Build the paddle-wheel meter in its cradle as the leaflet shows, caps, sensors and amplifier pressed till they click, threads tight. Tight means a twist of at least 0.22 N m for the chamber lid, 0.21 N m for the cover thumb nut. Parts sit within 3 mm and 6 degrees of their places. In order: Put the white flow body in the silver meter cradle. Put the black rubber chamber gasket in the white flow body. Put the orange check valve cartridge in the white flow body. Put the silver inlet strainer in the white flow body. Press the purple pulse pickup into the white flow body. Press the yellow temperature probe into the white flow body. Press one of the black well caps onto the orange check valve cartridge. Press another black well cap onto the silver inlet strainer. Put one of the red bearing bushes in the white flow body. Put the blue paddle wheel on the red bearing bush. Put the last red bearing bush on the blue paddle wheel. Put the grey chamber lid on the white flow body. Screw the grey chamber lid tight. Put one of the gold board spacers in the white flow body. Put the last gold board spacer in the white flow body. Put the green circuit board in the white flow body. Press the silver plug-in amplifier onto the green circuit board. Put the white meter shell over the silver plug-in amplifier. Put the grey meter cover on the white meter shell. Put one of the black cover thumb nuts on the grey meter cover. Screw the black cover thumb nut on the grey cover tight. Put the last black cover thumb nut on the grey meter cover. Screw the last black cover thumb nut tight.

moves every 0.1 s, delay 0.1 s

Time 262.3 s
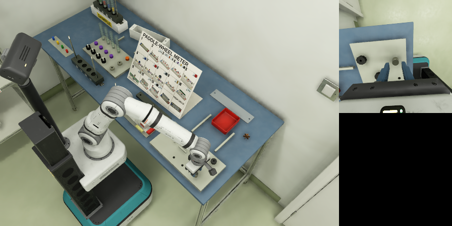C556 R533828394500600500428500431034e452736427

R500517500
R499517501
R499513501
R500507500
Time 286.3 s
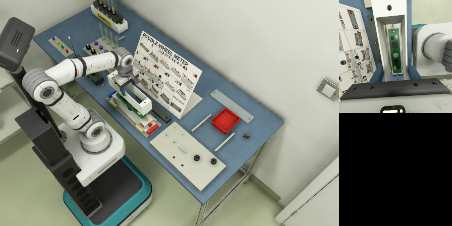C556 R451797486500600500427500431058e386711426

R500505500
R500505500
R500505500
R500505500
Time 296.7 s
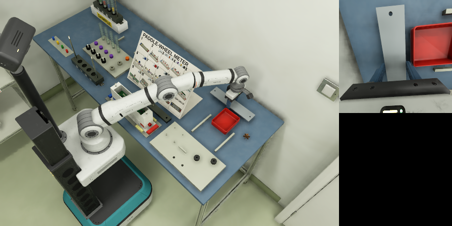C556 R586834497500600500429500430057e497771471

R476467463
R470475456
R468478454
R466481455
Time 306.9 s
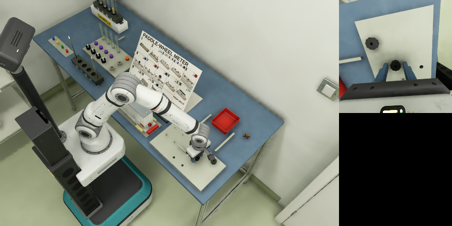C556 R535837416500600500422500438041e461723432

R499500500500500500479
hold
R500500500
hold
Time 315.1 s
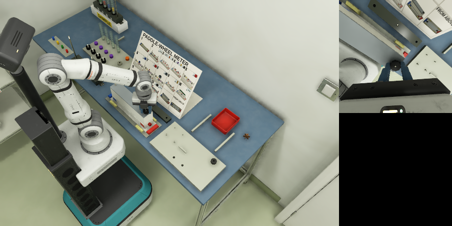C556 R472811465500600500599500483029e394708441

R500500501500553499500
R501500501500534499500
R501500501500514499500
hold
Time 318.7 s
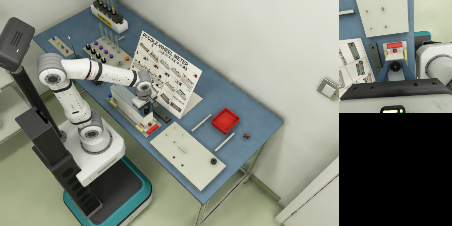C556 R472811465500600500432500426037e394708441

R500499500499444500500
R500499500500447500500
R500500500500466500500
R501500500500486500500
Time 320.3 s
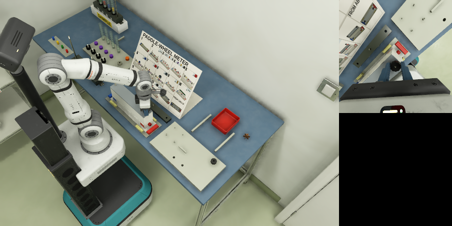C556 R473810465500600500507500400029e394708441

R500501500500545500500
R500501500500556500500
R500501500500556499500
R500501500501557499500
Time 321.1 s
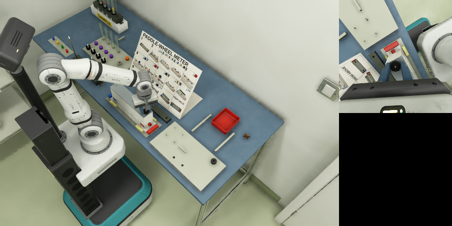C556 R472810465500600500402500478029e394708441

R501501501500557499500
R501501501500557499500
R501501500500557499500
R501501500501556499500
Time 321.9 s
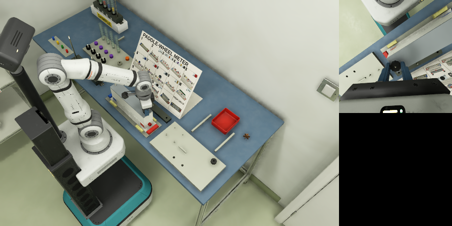C556 R472811465500600500482500598029e394708441

R502501500500556499500
R502501500500556499500
R501501499500557499500
R501501499500557499500
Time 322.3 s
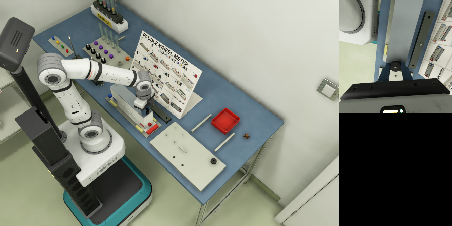C556 R472811465500600500559500581029e394708441

R501501499500557499500
R501501499500556500500
R501501499500556499500
R501501499500557499500
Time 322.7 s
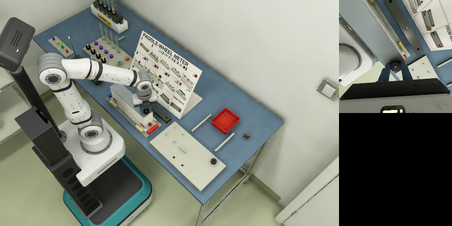C556 R472811465499600500599501514029e395708441

R501501499500557499500
R501501499500557499500
R500501499500553499500
R500501499500534499500
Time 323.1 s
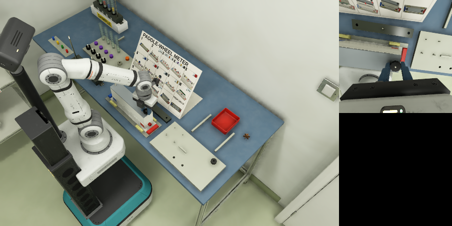C556 R473811465499600500578500438029e395708442

hold
R500500499500502500500
hold
hold
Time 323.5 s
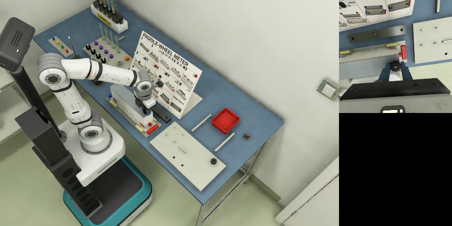C556 R473811465500600500564500423029e394708441

R500500499500500500514
R500500499500500500508
hold
hold
R500500500500496500500
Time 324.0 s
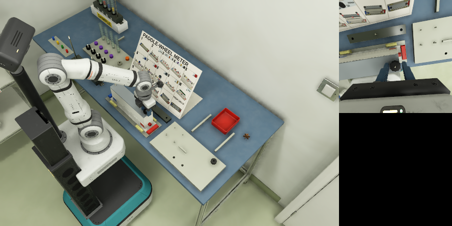C556 R473811465500600500563500423037e394708441

R500500500500477500500
R500500500500457500500
R500500500499446500500
R500500500499443500500
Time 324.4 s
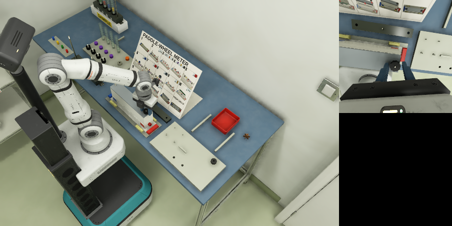C556 R473811465500600500589500454037e394708441

R500500500500443500500
R500500500500444500500
R500500500500444500500
R500500500500443500500
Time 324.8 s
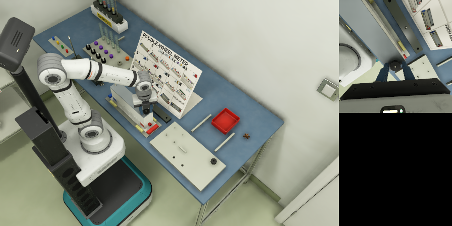C556 R473811465500600500595500532037e394708441

R500500500500443500500
R500499500499444500500
R500499500499444500500
R500500500500443501500
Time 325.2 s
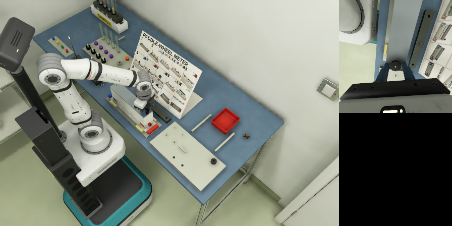C556 R473811465501600500542500591037e394708441

R500500500500443501500
R500500500500444500500
R500500500500444500500
R500500500499444500500
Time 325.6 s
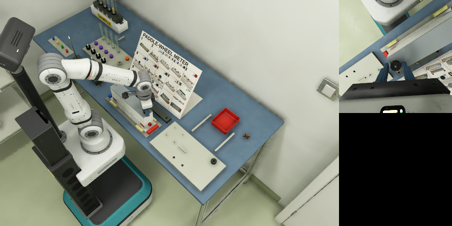C556 R473811465500600501463499593037e394708441

R500500500499443500500
R500500500500443500500
R500500500500443500500
R500500500500444500500
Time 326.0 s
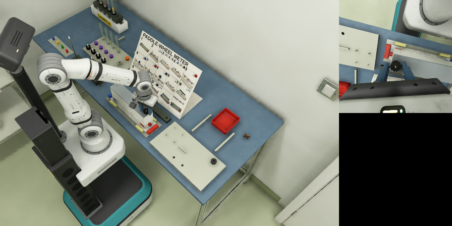C556 R472811465500600500407500538037e394708441

R500500500500444500500
R500500500500444500500
R500500500500443500500
R500499500500443500500
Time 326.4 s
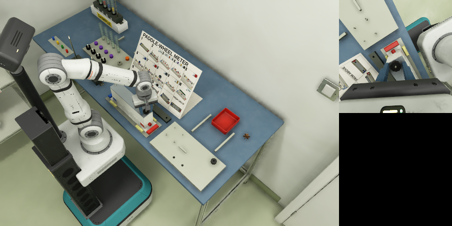C556 R473811465500600500409500459037e395708442

R500499500500444500500
R500500500500444500500
R500500500500443500500
R500500500500447499500
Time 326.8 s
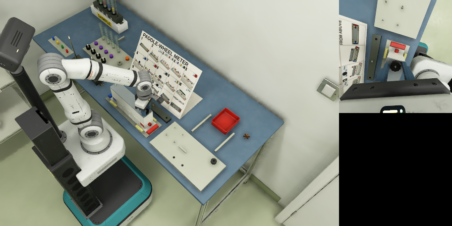C556 R472811465499600500466500406037e395708442

R500500500500466499500
R500500500
R500500500500498500500
hold
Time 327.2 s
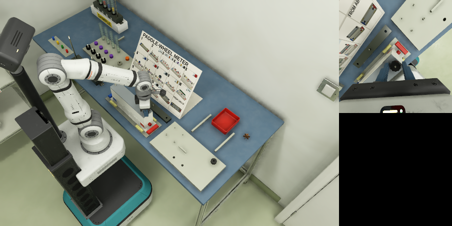C556 R473811465500600500506500400037e394708441

R500500500500500500484
hold
hold
hold
hold
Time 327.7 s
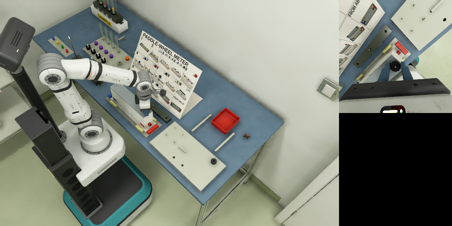C556 R473811465500600500507500400029e394708441

hold
hold
R500500500500500500490
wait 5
R500500500500522500500
R500500500500545500500
R500500500500556500500
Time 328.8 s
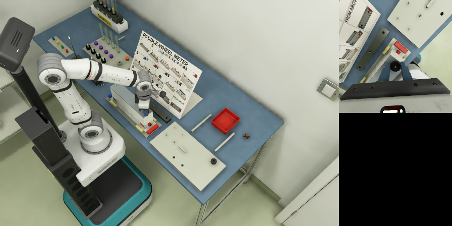C556 R473811465500600500486500401028e394708441

R500500500500556500500
R500500500500556500500
R500500500501557500500
R500500500501557500500
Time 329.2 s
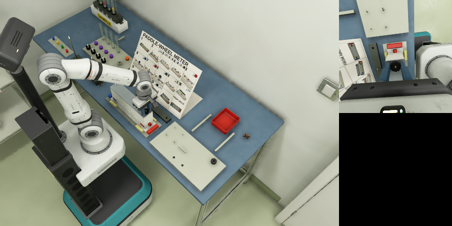C556 R473811465500600500419500441028e394708441

R500500501501557500500
R500500501500556500500
R501500501500556500500
R501500501501557499500
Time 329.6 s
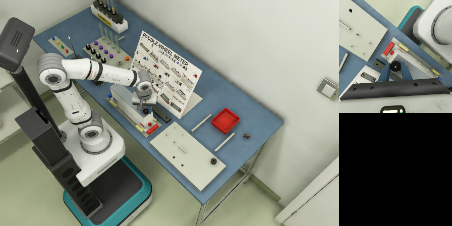C556 R472811465500600500402500518028e395708441

R501500501501557499500
R501500501500557499500
R501500500500557500500
R501500500500557499500
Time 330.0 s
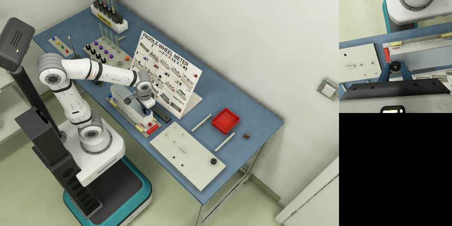C556 R472811465499600500445500584028e394708441

R501500500500556499500
R501500500500556499500
R502500500500556499500
R502500500500557499500
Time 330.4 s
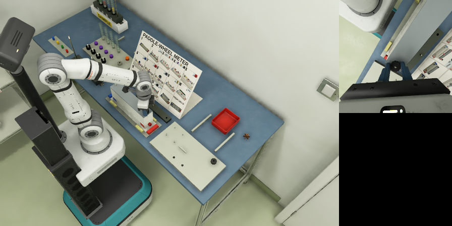C556 R472811465500600500522500598028e394708441

R501500500500557499500
R501500499500557499500
R501500499500556499500
R501500499500556499500
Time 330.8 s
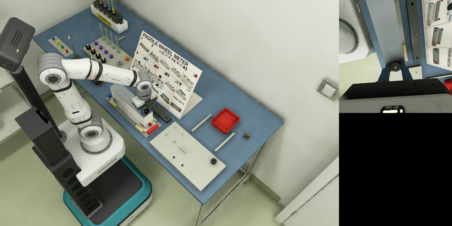C556 R472811465500600500586501551028e395708441

R501500499500557499500
R501500499500557499500
R501500499500557499500
R501500499500556499500
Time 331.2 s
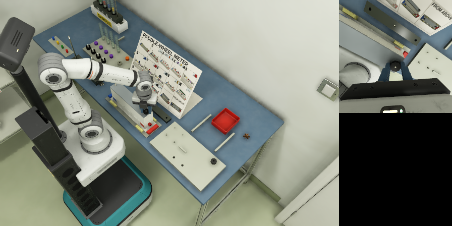C556 R472811465499600500596501473028e395708442

R500500499500553499500
R500500499500534499500
R500500499500514499500
hold
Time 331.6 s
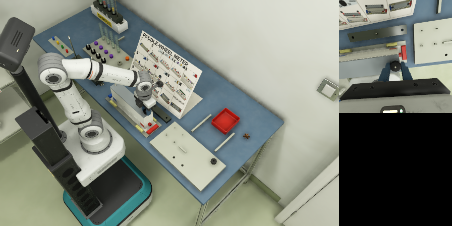C556 R473811465499600500564501423028e395708442

hold
R500500499499499500514
R500500499499499500508
hold
R500500500500500499500
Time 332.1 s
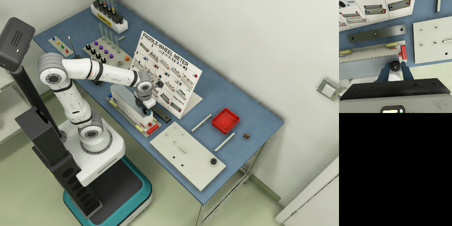C556 R473811465499600500564500423036e395708442

hold
hold
R500500500500496500500
R500500500500478500500
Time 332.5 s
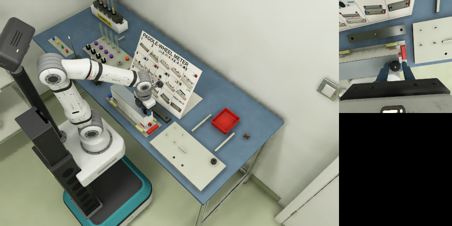C556 R473811465500600500564500423036e394708441

R500499500500457500500
R500499500499446500500
R500500500499444500500
R500500500500443500500
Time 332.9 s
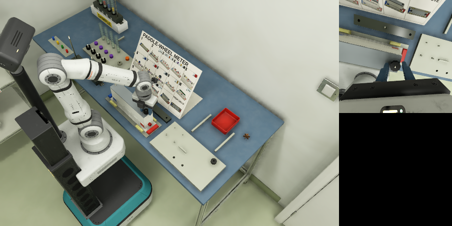C556 R473811465500600500593500463036e394708441

R500500500500443501500
R500500500500444501500
R500500500500444500500
R500500500500444500500
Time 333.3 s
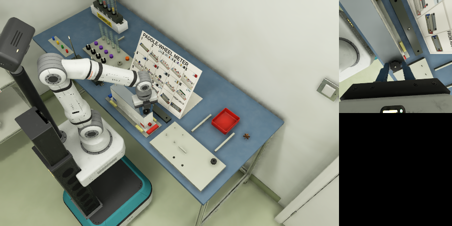C556 R473811465500600500591500542036e395708442

R500500500499443500500
R500500500499443500500
R500500500500443500500
R500499500500444500500
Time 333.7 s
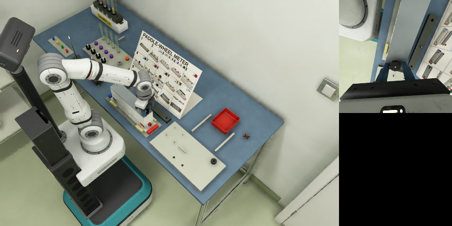C556 R473811465500600500532500595036e395708441

R500500500500444500500
R500500500500444500500
R500500500499443500500
R500500500499443500500
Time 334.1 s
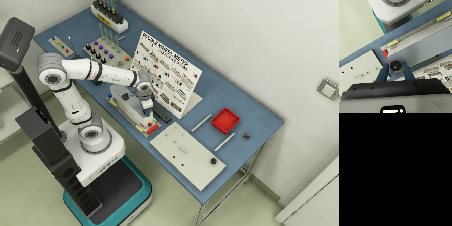C556 R473811465500600501454500589036e394708441

R500500500499443500500
R500500500500444500500
R500500500500444500500
R500500500500444500500
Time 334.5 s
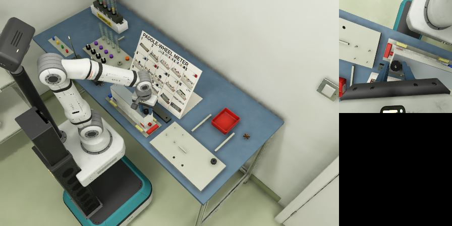C556 R473811465500600500404500528036e394708441

R500500500499443500500
R500499500499443500500
R500499500500444500500
R500500500500444500500
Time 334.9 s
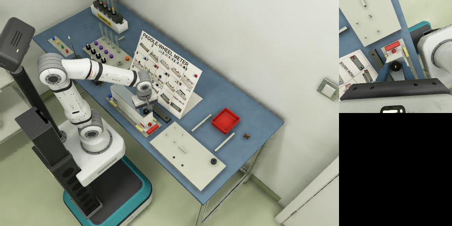C556 R473811465500600500414500450036e395708441

R500500500500444500500
R500500500499443500500
R500500500500447500500
R500500500500466500500
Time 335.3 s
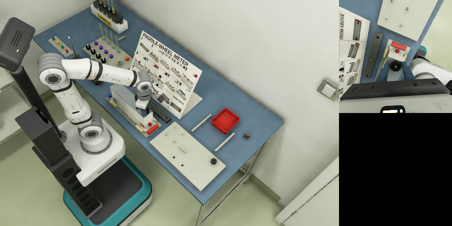C556 R473811465500600500476500403036e394708441

R500500500500487500500
hold
R500500500500500500500
R500500500500500500484
hold
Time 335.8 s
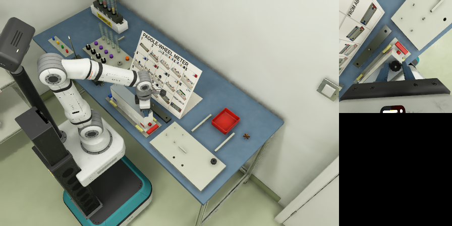C556 R473811465500600500506500400036e394708441

hold
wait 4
R500500500500500500490
hold
hold
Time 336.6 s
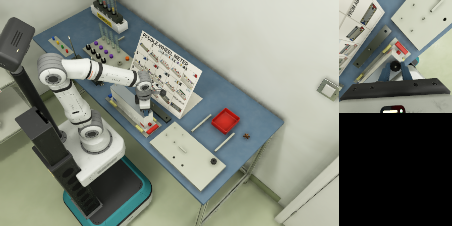C556 R473811465500600500506500400028e394708441

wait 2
R500500500500522500500
R500500500500545500500
R500500500500556500500
R500500500500556500500
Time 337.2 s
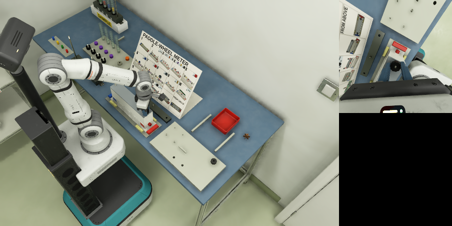C556 R473811465500600500467500406028e395708441

R500500500500556500500
R500500500500557500500
R500500500501557500500
R500500500501557500500
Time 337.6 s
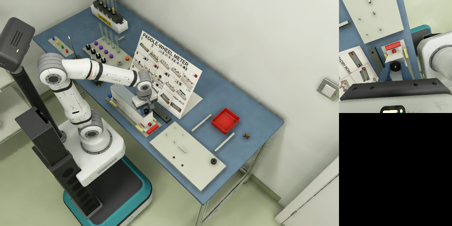C556 R472811465500600500409500459028e395708442

R500500500500556499500
R501500500500556499500
R501500500500557499500
R501500500501557499500
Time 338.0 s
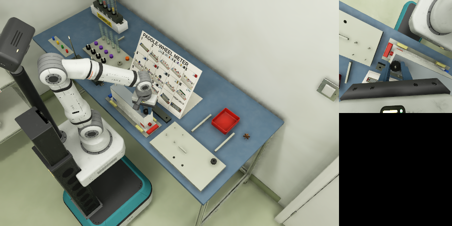C556 R472811465499600500407500537028e395708442

R501500500501557499500
R501500500500556499500
R501500500500556500500
R501500500500557500500
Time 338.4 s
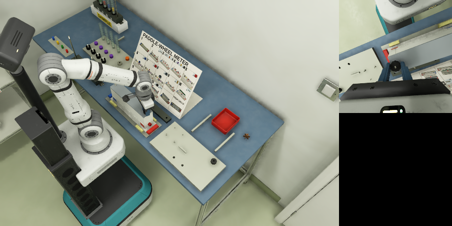C556 R472811465500600500463500593028e395708442

R501500500500557500500
R501500500500556500500
R501500500500556499500
R501500500500557499500
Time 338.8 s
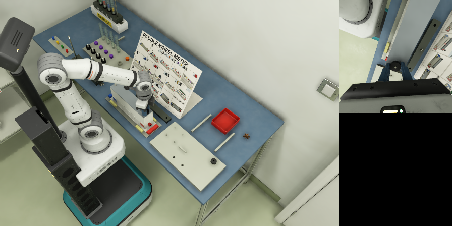C556 R472811465500600500541500591028e395708442

R501500500500557499500
R501500499501556500500
R501500499501556500500
R501500499500557499500
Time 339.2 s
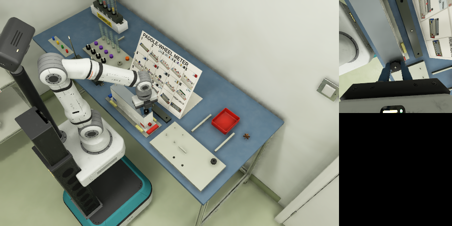C556 R472811465499600500594501533028e395708442

R501500499500557499500
R501500499500557499500
R501500499500556499500
R500500499500553499500
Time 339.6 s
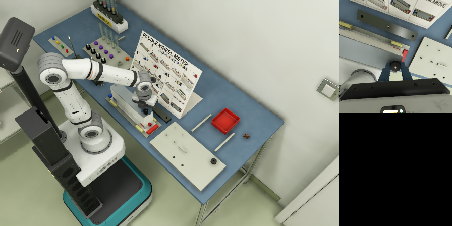C556 R472811465499600500589501454028e395708442

R500500499500534499500
R500500500500514500500
hold
hold
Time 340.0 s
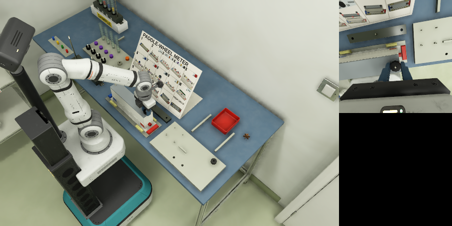C556 R473811465500600500564500423028e395708442

R500500500500499500514
R500500500500499500509
hold
hold
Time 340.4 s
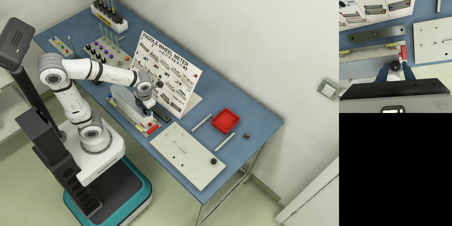C556 R473811465500600500564500423037e395708442

R500500500500497500500
R500500500500479500500
R500499500499459500500
R500499500499448500500
